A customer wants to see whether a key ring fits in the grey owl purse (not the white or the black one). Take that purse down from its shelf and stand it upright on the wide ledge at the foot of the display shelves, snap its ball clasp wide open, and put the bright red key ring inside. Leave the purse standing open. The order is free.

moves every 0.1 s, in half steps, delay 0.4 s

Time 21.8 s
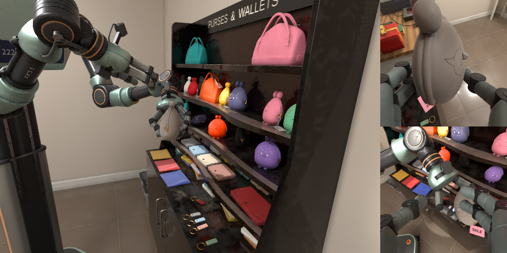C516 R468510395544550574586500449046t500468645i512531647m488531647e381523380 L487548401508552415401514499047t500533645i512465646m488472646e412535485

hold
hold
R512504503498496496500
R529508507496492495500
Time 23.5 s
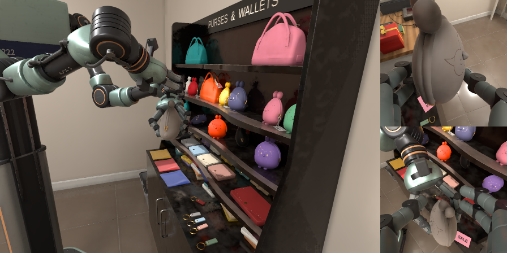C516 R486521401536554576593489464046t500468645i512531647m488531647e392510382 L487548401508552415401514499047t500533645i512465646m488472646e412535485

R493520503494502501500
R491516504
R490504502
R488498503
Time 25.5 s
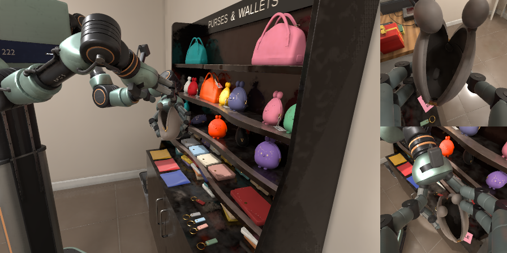C516 R480524401537556575593486465046t500468645i512531647m488531647e388517384 L487548401508552415401514499047t500533645i512466646m488472646e412535485

R474510509
R478508505
R479508503
R481508502
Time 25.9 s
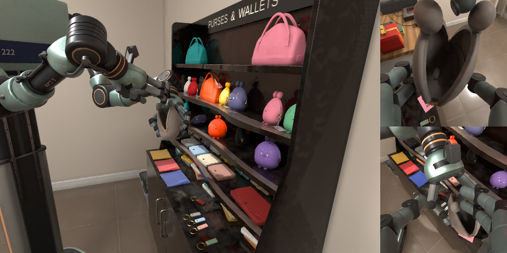C516 R473525402537556574593485465046t500468645i512531647m488531647e384522386 L487548401508552415401514499047t500533645i512466646m488472646e412535485

hold
R495498502
R500482500
R501464497m500498499
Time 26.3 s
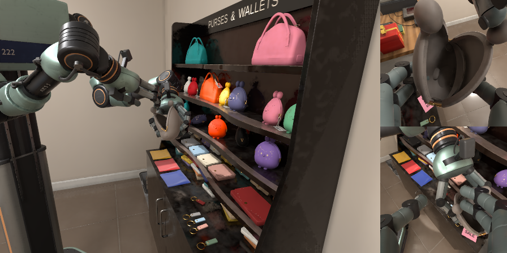C516 R469527403537556575593485465046t500468645i512531647m488531647e380525388 L487548401508552415401514499047t500533645i512466646m488473646e412535485

R495444489
R487434480m500499500
R481436478
R483452481
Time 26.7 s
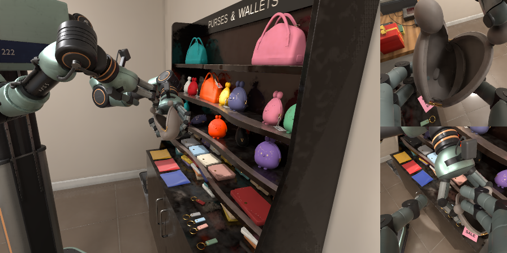C516 R469524403536556575593486465046t500468645i512531647m488532647e381525387 L487548401508551415401515499047t500533645i512466646m488473646e412535485

R489470490
R495490498
hold
hold
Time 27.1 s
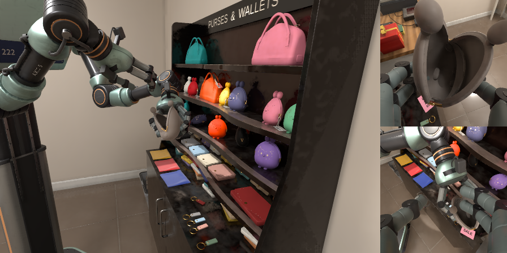C516 R466512398537556574593485465046t500468645i512531647m488531647e383522382 L487548401508552415401514499047t500533645i512466646m488473646e412535485

hold
hold
R496500502 L496500502
R496506502e504504498 L496506502e504506500
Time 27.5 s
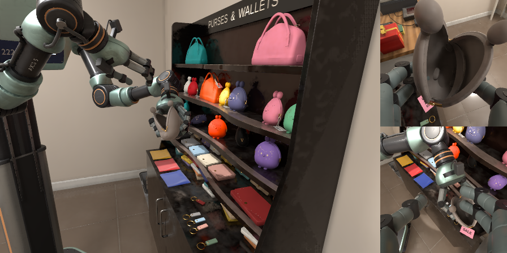C516 R466511398536556575593486465046t500468645i512531647m488531647e383521382 L487548401508552415401514499047t500533645i512466646m488473646e412535485

R496516502e504514498 L498516501e506516499
R498526501e503524497 L498526501e506526499
R498534501e503532497 L498532501e506534499
R498542501e502540499 L498542501e504540500
R496548502e500542500 L498548501e504540500
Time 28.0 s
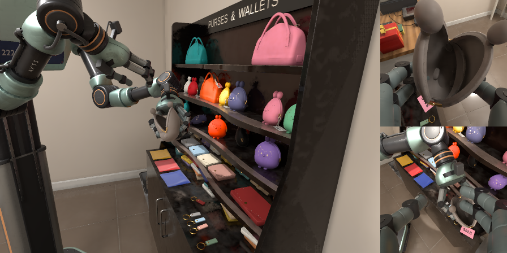C516 R466513398536556575593486465046t500468645i512531647m488531647e383523382 L487550401508552415401514499047t500533645i512466646m488473646e412537485

R496548502e500542500 L496548502e503540501
R496544502e502540499 L496544502e504540500
R496538502e503538497 L496538502e506538499
R498540501e503538497 L498538501e506538499
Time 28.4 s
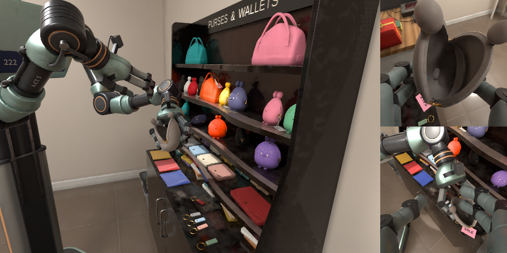C516 R466522398536556575593486465046t500468645i512531647m488531647e383531382 L487559401508552415401514499047t500533645i512466646m488473646e412545485

R498538501e504538498 L498536501e506538499
R498540501e504540498 L498540501e506540499
R496540502e502540499 L498542501e504540500
R496540502e502538499 L496540502e504540500
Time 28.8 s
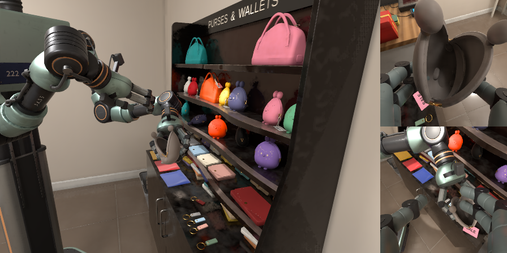C516 R466531398536556575593486466046t500468645i512531647m488531647e382540382 L487568401508552415401514499047t500533645i512466646m488473646e412553485

R496538502e504538498 L496536502e504538500
R498536501e503536497 L498534501e506538499
R498540501e503538497 L498540501e506538499
R498538501e503538497 L498538501e504538500
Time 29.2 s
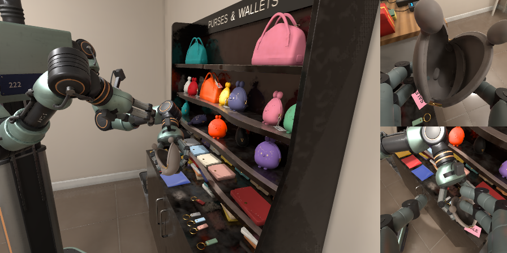C516 R466539398536556575593486465046t500468645i512531647m488531647e382547382 L487576401508552415401514499047t500533645i512466646m488473646e412560485

R496538502e504538498 L496538502e504540500
R496536502e504538498 L498536501e504538500
R496540502e502538499 L498540501e504540500
R498540501e501538497 L498540501e504538500
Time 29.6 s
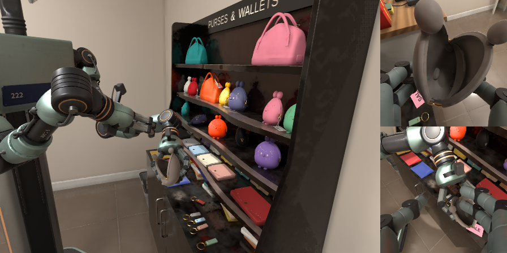C516 R466549398536556575593486465046t500468645i512531647m488531647e382558382 L487586401508552415401514499047t500533645i512466646m488473646e412571485

R498540501e503538497 L498538501e504538500
R498538501e503538497 L496536502e504540498
R498536501e503538497 L498536501e504540498
R498538501e503538497 L498538501e504540498
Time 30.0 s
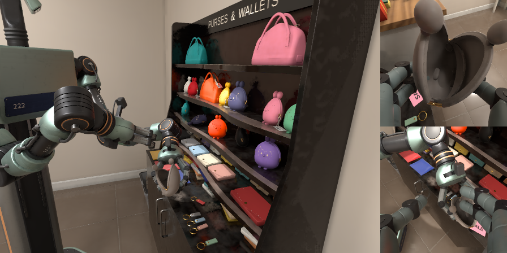C516 R466558398536556575593486465046t500468645i512531647m488531647e382567382 L487595401508552415401514499047t500533645i512466646m488473646e412580485

R496540502e501540497 L498540501e504540498
R496538502e502540499 L498538501e504540498
R496534502e505538498 L496534502e505540498
R498524501e507532497 L498524501e505536498
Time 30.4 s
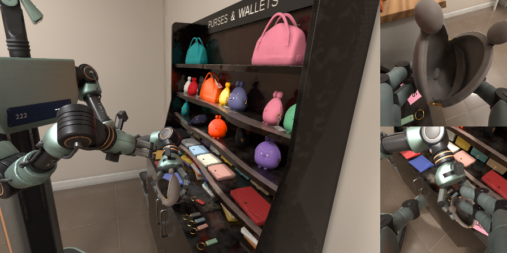C516 R466566398536556575593486465046t500468645i512531647m488531647e383575382 L487603401508552415401514499047t500533645i512466646m488473646e412589485

R498514501e505518496 L498514501e505522498
hold
hold
hold
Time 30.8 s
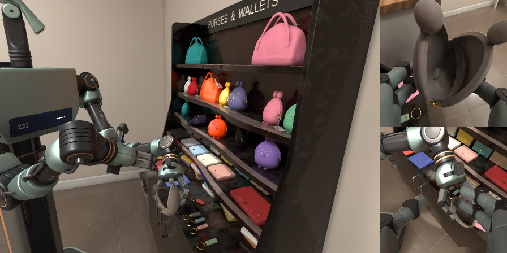C516 R466574398536556575593486465046t500468645i512531647m488531647e383584382 L487611401508552415401514499047t500533645i512466646m488473646e412597485

hold
hold
R486498489 L497506519498492501500
R470494476 L493512540499482503500
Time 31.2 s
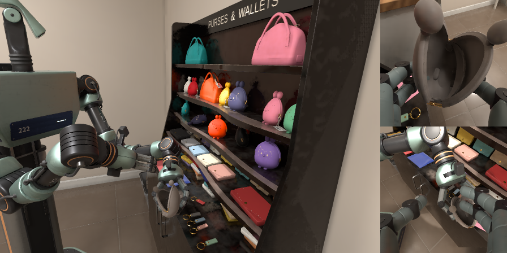C516 R466574398536556575593486465046t500468645i512531647m488531647e383585382 L487611401508552415401514499047t500533645i512466646m488473646e412598485

R454490464 L491522569501468502500
R444486452 L491528589501458502500
R439486446 L490538607500450504500
R437486445 L491542615500444504500
R440488448 L493542619499442503500
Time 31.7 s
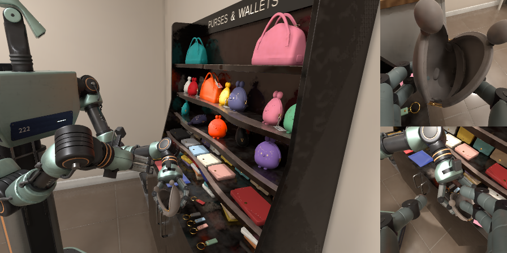C516 R462574395537556575593486465046t500468645i512531647m488531647e380586377 L487613407515551416401513490047t500533645i512466646m488473646e406603491

R445488450 L493542619499442503500
R457490462 L492542621499442503500
R473494479 L494540616499442503500
R487496490 L495544618502442504500
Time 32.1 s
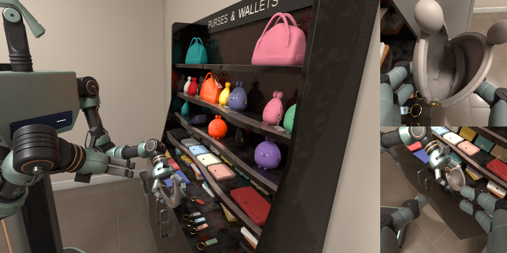C516 R450571383537556574593485465046t500468645i512531647m488531647e370588364 L486621430543553427411510455047t500533645i512466646m488473646e388609508

L496544620502442504500
L495542618500442504500
R499498503 L495542618500440504500
L495540613501442502500
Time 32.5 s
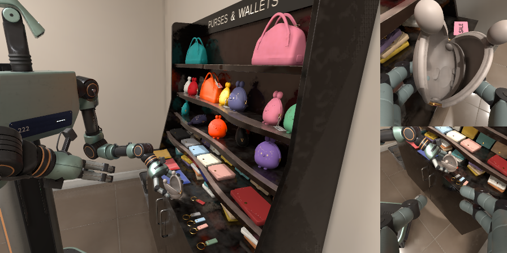C516 R442569376537556575593485465046t500468645i512531647m488531647e364587357 L485630455568553450437508423047t500533645i512466646m488473646e374608522

L495540605501446502500
L498542575501462502500
L499544548503474501500
L499540522503488501500
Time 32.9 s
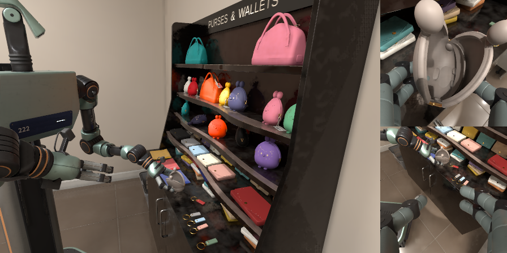C516 R442569376536556575593486465046t500468645i512531647m488531647e364587357 L485639481581556481473506404047t500533645i512466646m488473646e367605531

L499534507
L498526501500498500500
L498518501
L498508501
